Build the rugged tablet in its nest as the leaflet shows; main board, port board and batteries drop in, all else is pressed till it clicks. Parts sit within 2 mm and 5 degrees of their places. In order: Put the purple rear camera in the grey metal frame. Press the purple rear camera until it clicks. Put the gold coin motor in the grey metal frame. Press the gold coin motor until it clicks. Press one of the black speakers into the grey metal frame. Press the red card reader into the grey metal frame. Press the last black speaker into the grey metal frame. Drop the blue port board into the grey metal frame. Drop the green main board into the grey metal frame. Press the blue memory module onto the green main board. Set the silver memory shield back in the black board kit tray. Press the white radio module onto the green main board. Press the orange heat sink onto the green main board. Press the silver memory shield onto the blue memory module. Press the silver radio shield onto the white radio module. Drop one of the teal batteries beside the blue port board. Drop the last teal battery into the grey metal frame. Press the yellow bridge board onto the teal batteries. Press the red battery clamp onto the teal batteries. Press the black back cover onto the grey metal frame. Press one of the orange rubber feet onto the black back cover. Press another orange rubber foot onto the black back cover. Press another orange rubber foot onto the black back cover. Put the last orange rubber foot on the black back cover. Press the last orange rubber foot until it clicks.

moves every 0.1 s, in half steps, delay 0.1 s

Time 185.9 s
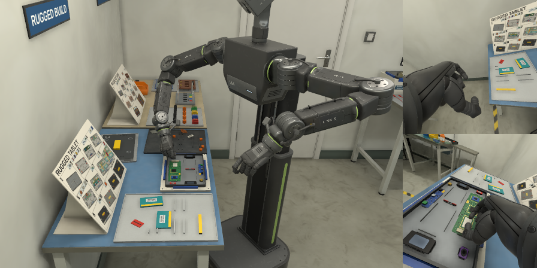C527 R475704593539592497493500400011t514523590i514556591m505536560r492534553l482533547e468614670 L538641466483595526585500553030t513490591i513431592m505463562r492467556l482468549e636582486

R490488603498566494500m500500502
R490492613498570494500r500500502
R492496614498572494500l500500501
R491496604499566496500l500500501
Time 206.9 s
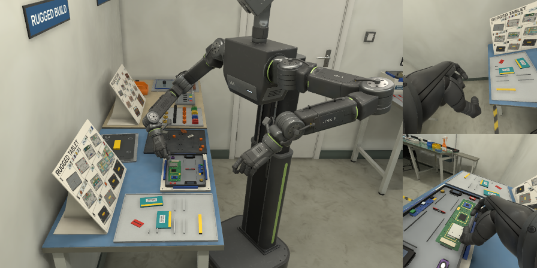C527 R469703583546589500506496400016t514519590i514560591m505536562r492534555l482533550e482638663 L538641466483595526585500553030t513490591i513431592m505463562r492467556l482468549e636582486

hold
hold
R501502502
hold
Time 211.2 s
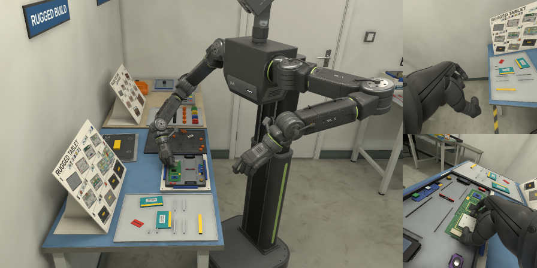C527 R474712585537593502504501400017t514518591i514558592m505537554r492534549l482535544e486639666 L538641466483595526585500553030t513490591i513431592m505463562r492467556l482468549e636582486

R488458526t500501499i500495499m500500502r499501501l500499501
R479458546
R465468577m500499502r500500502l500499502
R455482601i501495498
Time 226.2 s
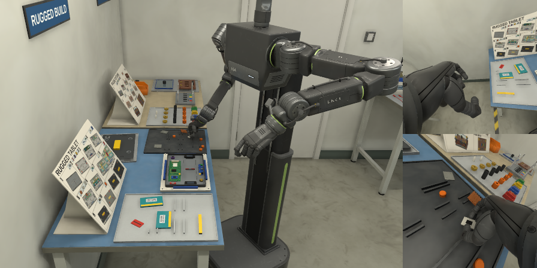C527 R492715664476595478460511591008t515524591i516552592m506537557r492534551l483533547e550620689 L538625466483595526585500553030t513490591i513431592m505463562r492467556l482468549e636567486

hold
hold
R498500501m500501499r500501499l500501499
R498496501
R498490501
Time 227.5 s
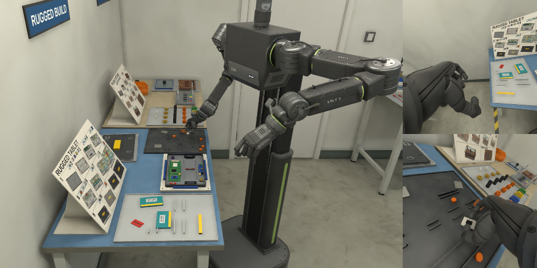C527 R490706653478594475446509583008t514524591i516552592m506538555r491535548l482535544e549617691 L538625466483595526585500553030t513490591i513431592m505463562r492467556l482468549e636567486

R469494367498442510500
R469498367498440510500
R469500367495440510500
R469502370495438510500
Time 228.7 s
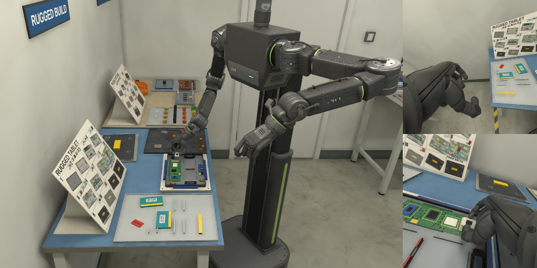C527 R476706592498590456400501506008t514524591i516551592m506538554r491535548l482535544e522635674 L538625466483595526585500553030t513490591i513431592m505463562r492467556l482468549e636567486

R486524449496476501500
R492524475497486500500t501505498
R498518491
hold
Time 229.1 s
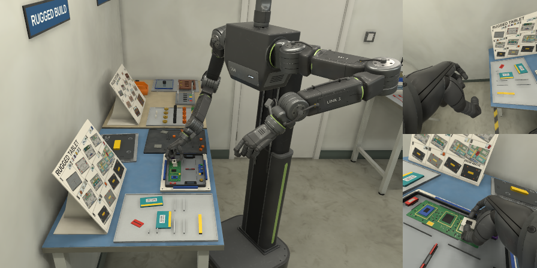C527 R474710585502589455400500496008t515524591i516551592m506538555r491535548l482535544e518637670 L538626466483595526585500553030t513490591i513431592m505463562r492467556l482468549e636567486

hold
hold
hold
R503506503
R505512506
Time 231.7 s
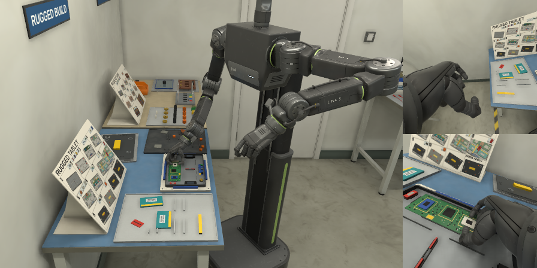C527 R475714585502589455400500496016t515518591i515556592m506538555r491535548l482535544e520638668 L538625466483595526585500553030t513490591i513431592m505463562r492467556l482468549e636567486

Ri500504501
hold
R500494503
R498488501t500501500
R498478504t499495500i499511500m500499503r500499503l500500502
R499466508t498493500i498514499m500500505r500499504l500499503
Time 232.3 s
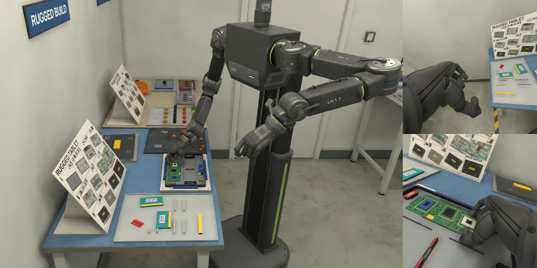C527 R475713586502589455400500496017t515518591i515559592m506538555r491535548l482535544e519637669 L538626466483595526585500553030t513490591i513431592m505463562r492467556l482468549e636567486

R503456529498498501500i498508499m500500505r500499503e498476541
R505454556498496501500t499497499i499501499m500500505l501498503e500462562
R508460587498494504500r500500502l501499503
R506470615497492505500
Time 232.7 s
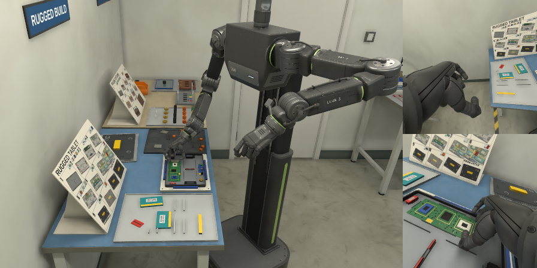C527 R475707590502589454400500495028t513512591i513568591m506537561r491534552l482533547e519633677 L538626466483595526585500553030t513490591i513431592m505463562r492467556l482468549e636567486

R507482635497492505500
R508492645497490505500r500500502l500500501
R510496648497490505500l500500501e550428575
R513496649497490505500
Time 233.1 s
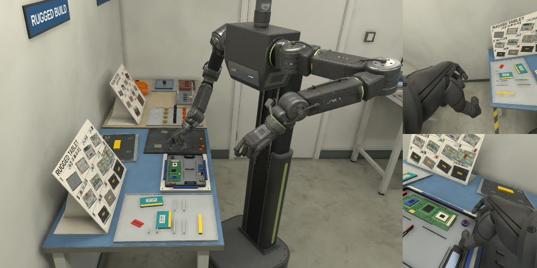C527 R476704610501588453400497491027t513512590i513567591m506537562r491534554l482533549e522621691 L538625466483595526585500553030t513490591i513431592m505463562r492467556l482468549e636567486

R513498649497490505500
R513500649498490507500
R513504652500490506500e664504471
R516506659500492506500e656520449
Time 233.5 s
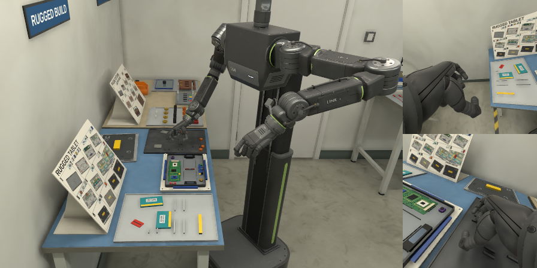C527 R477703631501587451401493485027t513512590i513567591m506537562r491534555l482533550e539616695 L538625466483595526585500553030t513490591i513431592m505463562r492467556l482468549e636567486

R520506664501492504500
R520504661498494504500
R517502656497494505500
R513502652495492507500
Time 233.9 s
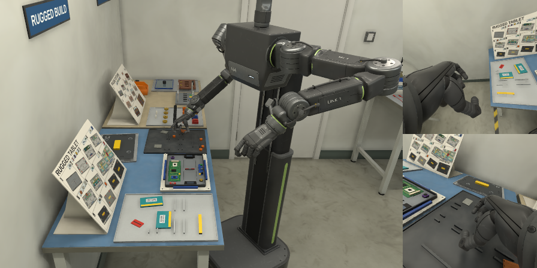C527 R479704655502587451402491481027t513512590i513567591m506537562r491534555l482533550e555619688 L539625466483595526585500553030t513490591i513431592m505463562r492467556l482468549e636567486

R509502641495492507500
R507504630497492505500
R506506610498494504500
R503508587500496503500
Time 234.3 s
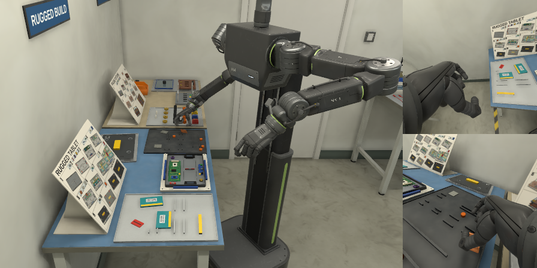C527 R481704676501586449404487477027t513512590i513567591m506537562r491534555l482533550e552621687 L538625466483595526585500553030t513490591i513431592m505463562r492467556l482468549e636567486

R502508561
R501510538501498502500
hold
R499506508
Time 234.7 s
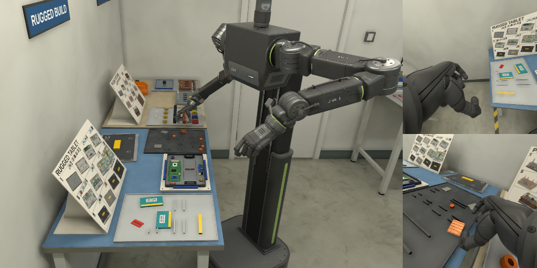C527 R481705686501586448404486475027t513512590i513567591m506537562r491534555l482533550e547622687 L538625466483595526585500553030t513490591i513431592m505463562r492467556l482468549e636567486

R500504503500500500500
hold
hold
hold
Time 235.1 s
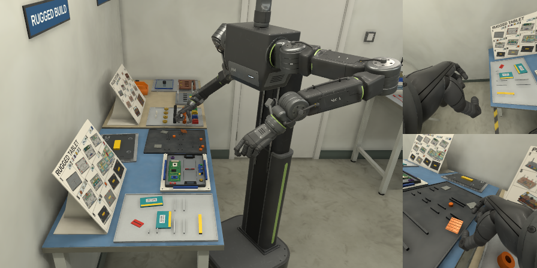C527 R481706686501586448404486475027t513512590i513567591m506537562r491534555l482533550e547623687 L538625466483595526585500553030t513490591i513431592m505463562r492467556l482468549e636567486

R502504487e503496503
R504510473502500499500e509498498
R506520458
R509528448503500497500
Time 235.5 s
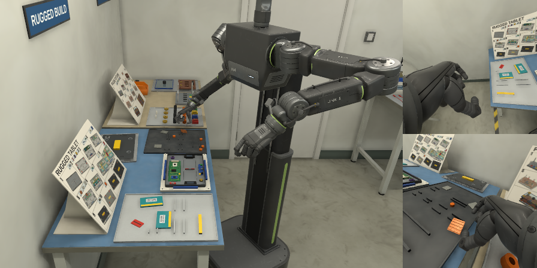C527 R482707683501586449404486475027t513512590i513567591m506537562r491534555l482533550e547623687 L538625466483595526585500553030t513490591i513431592m505463562r492467556l482468549e636567486

R508532457
R505534469
R501530486
R500524494
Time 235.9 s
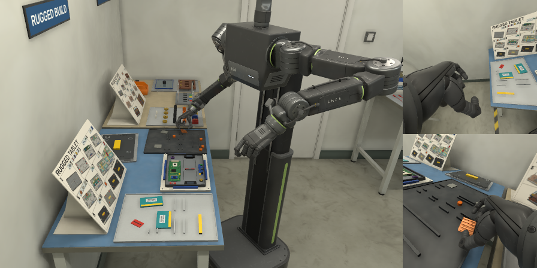C527 R483712678501586450404487475027t513512590i513567591m506537562r491534555l482533550e548625684 L538625466483595526585500553030t513490591i513431592m505463562r492467556l482468549e636567486

R499516498
hold
hold
hold
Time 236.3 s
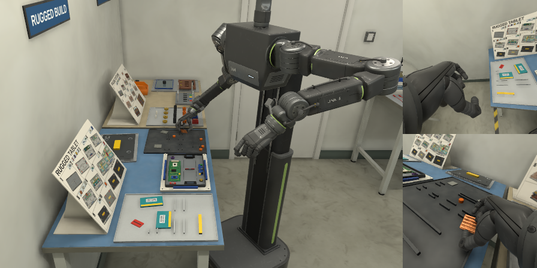C527 R483714678502586450404487475027t513512590i513567591m506537562r491534555l482533550e546627683 L538625466483595526585500553030t513490591i513431592m505463562r492467556l482468549e636567486

hold
R500502503
R498506504t500502500i500497500
Rt500504500i500495500
R498504504t501504500
Rt501504500i501495500
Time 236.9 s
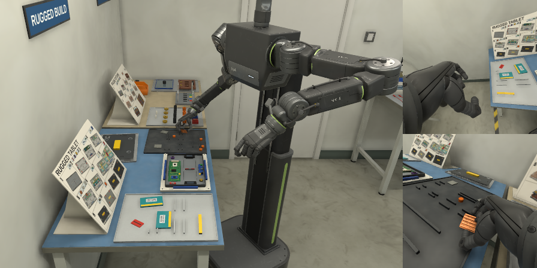C527 R483715678502586450404487475023t513514590i513564591m506537562r491534555l482533550e545627683 L538625466483595526585500553030t513490591i513431592m505463562r492467556l482468549e636567486

Ri501495500
Ri500495500
Rt500502500i500495500
Rt500502500i500498500
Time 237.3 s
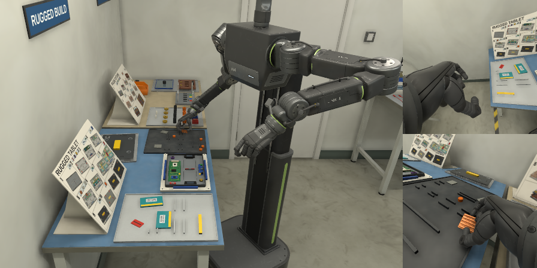C527 R483715678502586450404487475018t514517590i514558591m506537562r491534555l482533550e545627683 L538625466483595526585500553030t513490591i513431592m505463562r492467556l482468549e636567486

Rt500501500
Rt500503499i501497498m500500499r500500499l500500499
Rt500503499i501496498m500500497r500500498l501500498
Rt500504499i501494499
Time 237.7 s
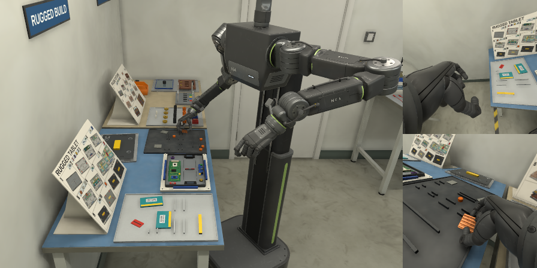C527 R483715678502586450404487475017t514518591i514558591m506537561r491534554l482533549e545627683 L538625466483595526585500553030t513490591i513431592m505463562r492467556l482468549e636567486

Rm500500497r500500498l501500498
Rt500503499i500496499m500500497r500500498l500500498
Rr500500498
Rt500504498i501495498m500500497r500500498l500500498
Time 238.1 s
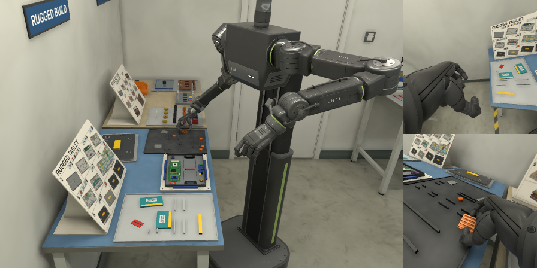C527 R483715678502586450404487475017t514518591i514558592m506537557r491534552l482533547e545627683 L538625466483595526585500553030t513490591i513431592m505463562r492467556l482468549e636567486

Rt500503498r500501498l500501498
Ri501496499m500500499
R500498500t500502499i500496499m500500501l500501500
R500496500
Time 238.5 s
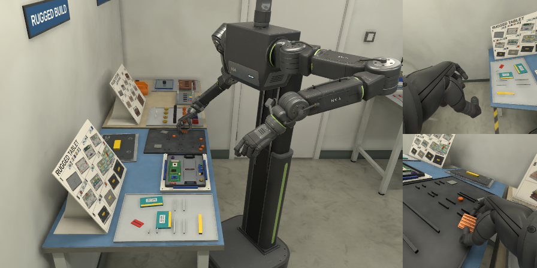C527 R483715678502586450404487475017t514518591i514558592m506537555r491535550l482534545e545627683 L538625466483595526585500553030t513490591i513431592m505463562r492467556l482468549e636567486

R500492500r500500501
R500486500m500500501
R500474497500498500500
R499462490500496500500
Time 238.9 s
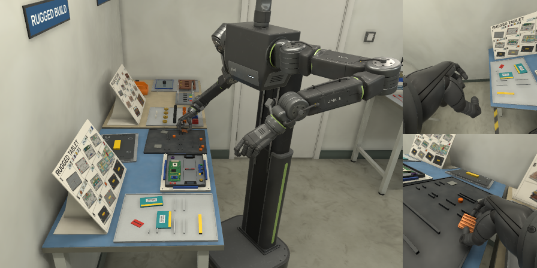C527 R483713678502586450404487475017t514518591i514558592m506537557r492535551l482534546e547626683 L538625466483595526585500553030t513490591i513431592m505463562r492467556l482468549e636567486

R498456470500488500500
R496454446502480499500e519466529
R493466414502468499500e500472528
R491478387503458497500
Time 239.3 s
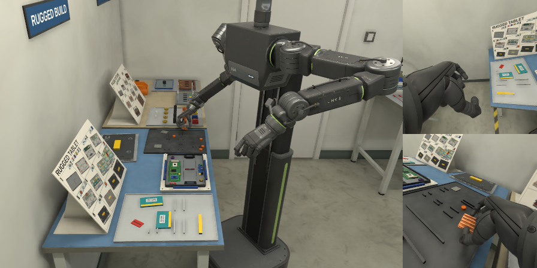C527 R483707672506587451407488466017t514518591i514558592m506537557r492535551l482534546e550621687 L538625466483595526585500553030t513490591i513431592m505463562r492467556l482468549e636567486

R488490368503452497500t500503498i501495498
R484496360506448498500m500500499r500500499
R483496355506446498500t499504498i501494498m500500498l500500499
R484496351507446499500r500501498
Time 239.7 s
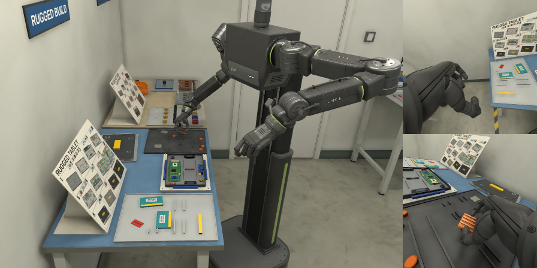C527 R481706651520588457418491443017t514518591i514558592m506537556r492535550l482534545e544620690 L538625466483595526585500553030t513490591i513431592m505463562r492467556l482468549e636567486

R487496351506446500500l500501499
R487496351506446500500t500504498m500500499e398516494
R487496351506446500500
R484494354506446500500
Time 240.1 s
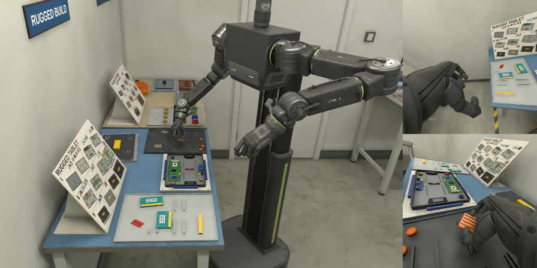C527 R480706629531589467438493422016t513519591i514558592m506537555r492536549l481535544e529623690 L538625466483595526585500553030t513490591i513431592m505463562r492467556l482468549e636567486

R485496355507446502500
R485496358507446502500
R487498357507444502500
R488498353507446502500
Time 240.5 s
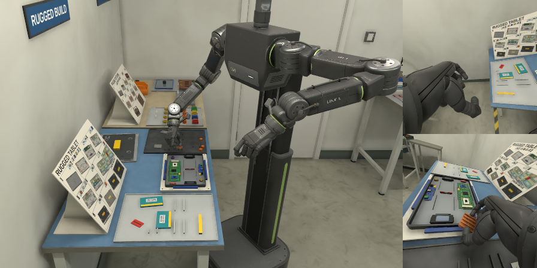C527 R478705607538590480462496408016t513519591i514558592m506537555r492536549l481535544e514629681 L538625466483595526585500553030t513490591i513431592m505463562r492467556l482468549e636567486

R489498350505446503500
R489498350507446505500
R490502364505450506500
R491508384504456505500
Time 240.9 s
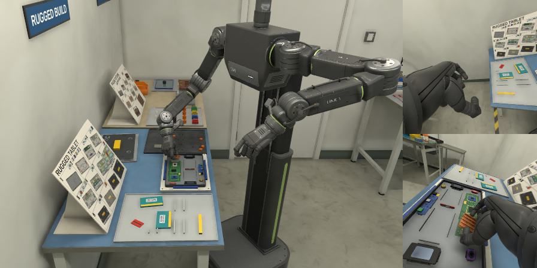C527 R477706584540591494490498401016t513519591i514558592m506537555r492536549l481535544e502636662 L538625466483595526585500553030t513490591i513431592m505463562r492467556l482468549e636567486

R494516416503468503500
R496520446503478503500
R498518470
R498514488
